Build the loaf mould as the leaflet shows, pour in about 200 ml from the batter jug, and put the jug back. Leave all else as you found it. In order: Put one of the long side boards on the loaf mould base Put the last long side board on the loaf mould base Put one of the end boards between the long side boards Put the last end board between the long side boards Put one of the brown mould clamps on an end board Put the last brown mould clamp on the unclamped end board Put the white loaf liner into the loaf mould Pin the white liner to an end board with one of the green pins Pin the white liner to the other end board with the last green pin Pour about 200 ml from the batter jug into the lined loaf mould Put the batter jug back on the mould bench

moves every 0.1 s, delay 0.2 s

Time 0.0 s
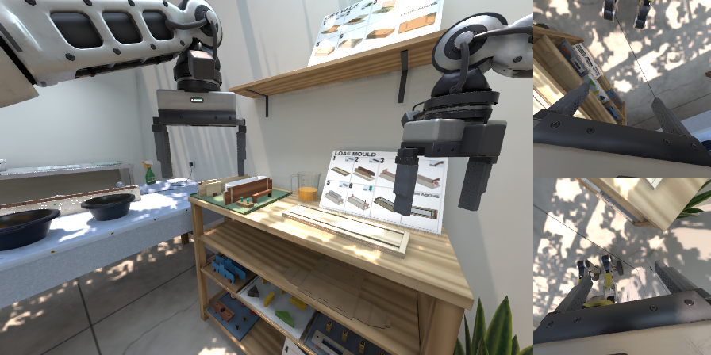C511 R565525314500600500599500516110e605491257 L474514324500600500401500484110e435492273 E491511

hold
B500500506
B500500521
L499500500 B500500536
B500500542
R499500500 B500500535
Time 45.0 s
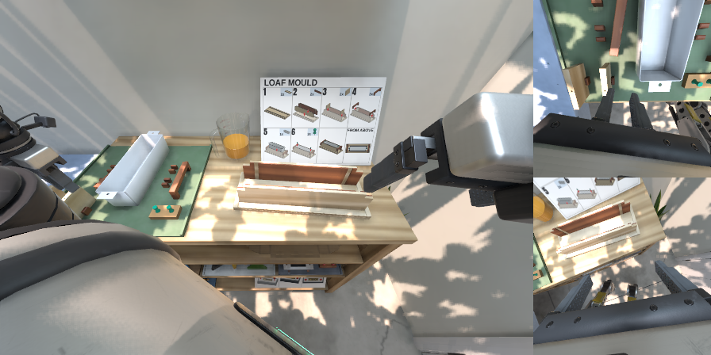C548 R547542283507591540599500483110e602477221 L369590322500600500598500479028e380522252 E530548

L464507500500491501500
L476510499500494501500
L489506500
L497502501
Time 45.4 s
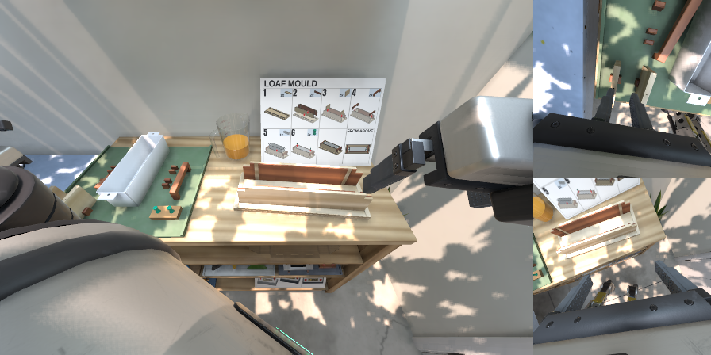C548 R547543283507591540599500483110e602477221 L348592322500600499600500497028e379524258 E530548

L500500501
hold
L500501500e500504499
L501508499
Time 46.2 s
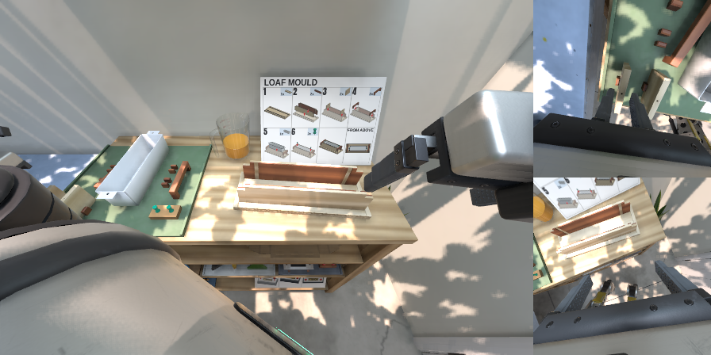C548 R547542283507591540599500483110e602477221 L346596321499600500600501500028e379525259 E530548

L500514500
L500508500
hold
hold
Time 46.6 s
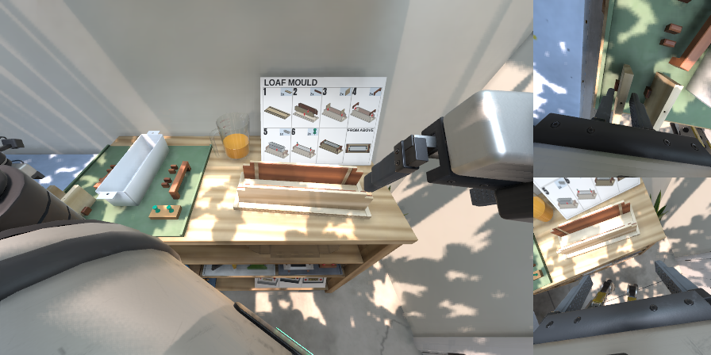C548 R547542283507591540599500483110e602477221 L346604321500600500600500501028e379528260 E530548

L500500500500500500472
hold
hold
hold
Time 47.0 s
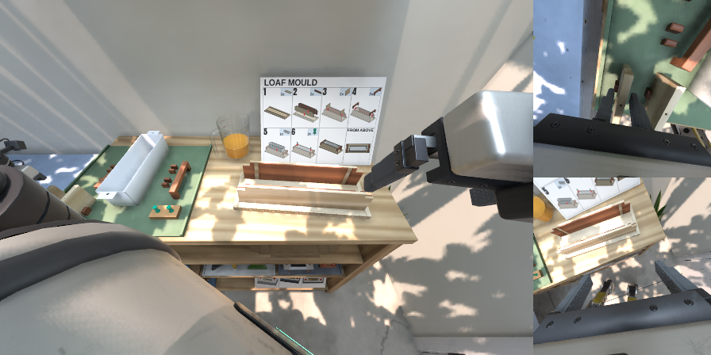C548 R547542283507591540599500483110e602477221 L346605321499600500600501501013e379528260 E530548

L501499500
L501492500
L501484500
L501481499e500496495
L501483499e500499495
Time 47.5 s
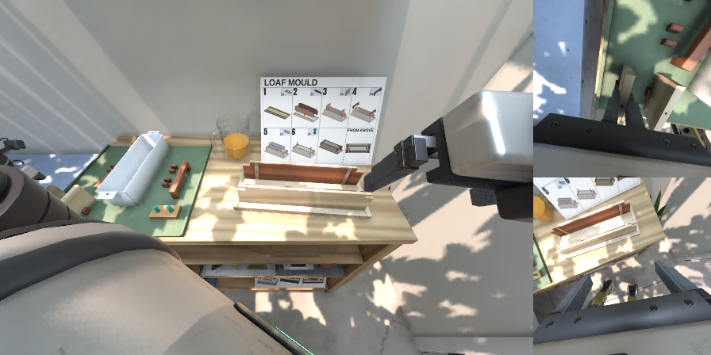C548 R547542283507591540599500483110e602477221 L346604321499600500600501501012e379527260 E530548

L500490499e500499497
hold
hold
hold
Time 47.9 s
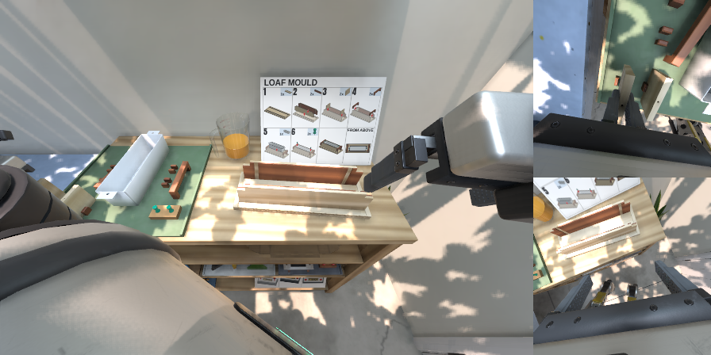C548 R547542283507591540599500483110e602477221 L346597321499600500600501501012e379526258 E530548

L500487500
L501474500
L510467501
L521468502
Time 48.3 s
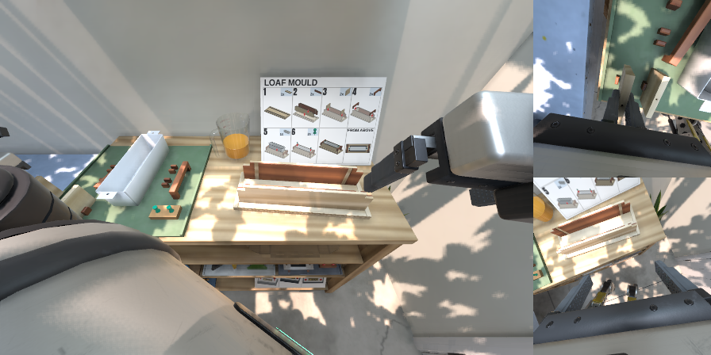C548 R547542283507591540599500483110e602477221 L346595321499600500600501501012e379525258 E530548

L535477503500501499500e502491487
L547488503500501499500e502495487
L552495504e501497492
L554497504e501497495
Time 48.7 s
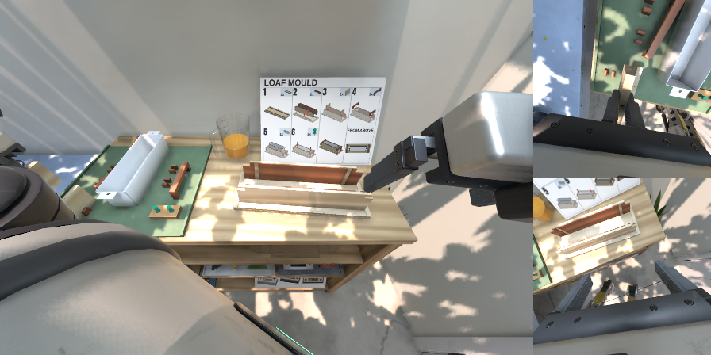C548 R547542283507591540598500483110e602477221 L358581322500600501600500500012e380520253 E530548

L554498504500501499500e501496499
L553499504e500498503
L552498504e499500507
L552499503e499500512
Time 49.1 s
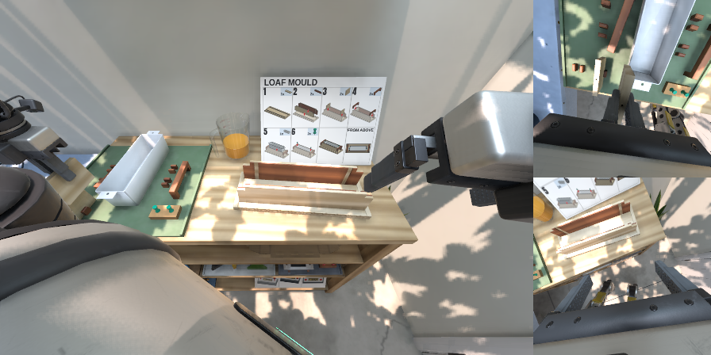C548 R547542283507591540599500483110e602477221 L381580323499600500600501499012e380518251 E530548

L553499502500501500500e499500516
L553498502e499502521
L553498502
L553499502500501499500
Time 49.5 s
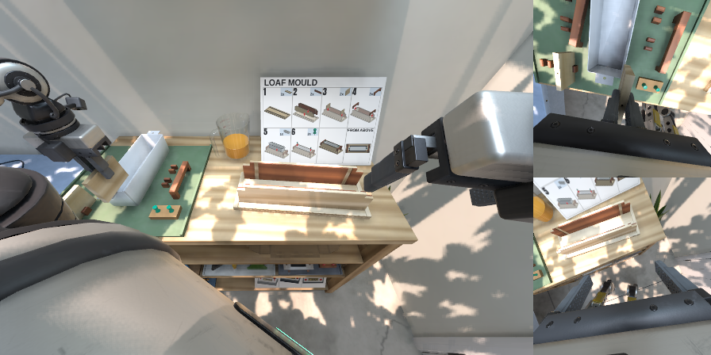C548 R547542283507591540598500483110e602477221 L405579324499600500600501498012e380518255 E530548

L553499504
L553499505
L552500504
L551501503
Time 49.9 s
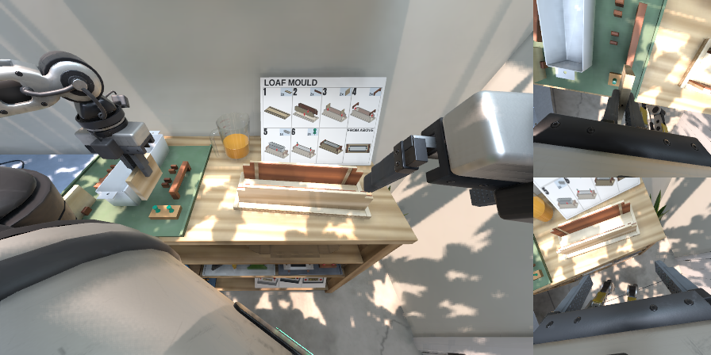C548 R547542283507591540598500483110e602477221 L425579325499600501600501497012e380519269 E530548

L552500504500501499500
L553500505
L553499504
L553498503500501500500
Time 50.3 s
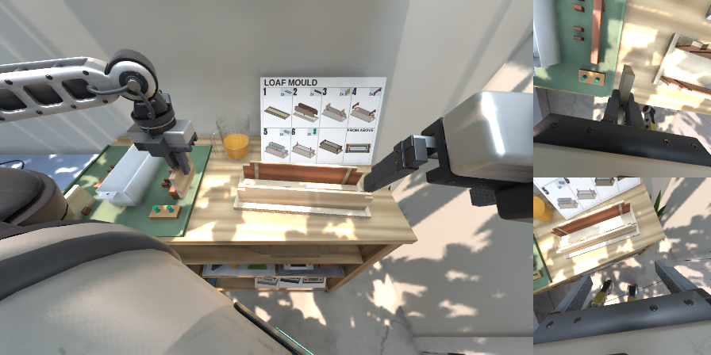C548 R547542283507591540598500483110e602477221 L452579327500600501600500496012e386524291 E530548

L554498504e543514549
L554499505e548509544
L554499505e550509538
L554499503
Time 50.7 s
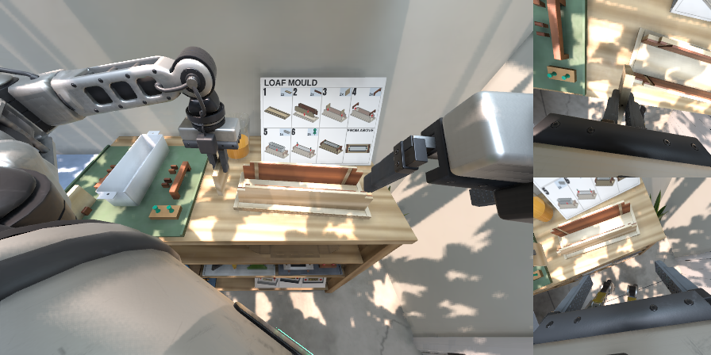C548 R547542283507591540598500483110e602477221 L475578329500600500600500495012e402532314 E530548

L554499502500501499500
L554498502
L553499502500501500500
L553500503
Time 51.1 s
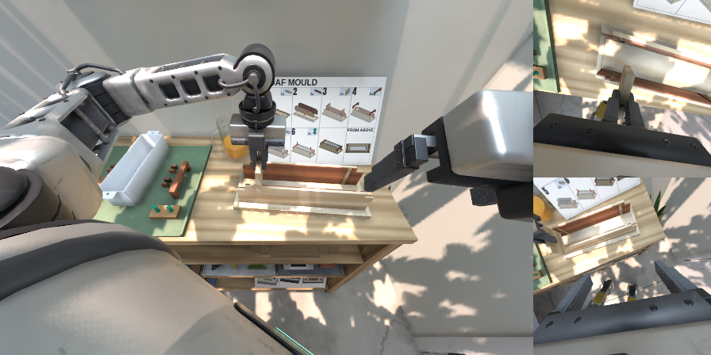C548 R547542283507591540598500483110e602477221 L499578330500600500600500494012e425535329 E530548

L553500504
L552500504500501499500
L552500504
L552500504501501499500
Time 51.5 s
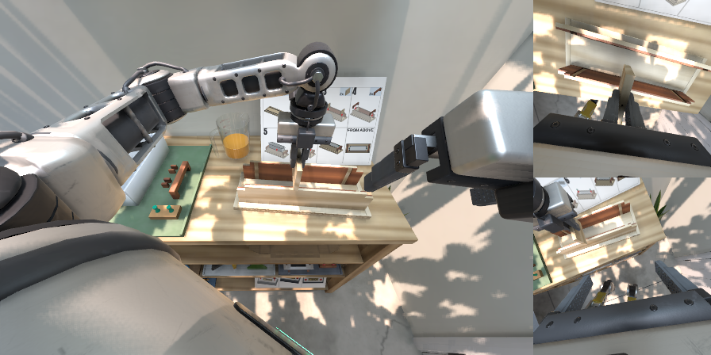C548 R547542283507591540598500483110e602477221 L523577331499600499600501494012e450536334 E530548

L553500504
L553500505
L549501505500501499500
L543502504
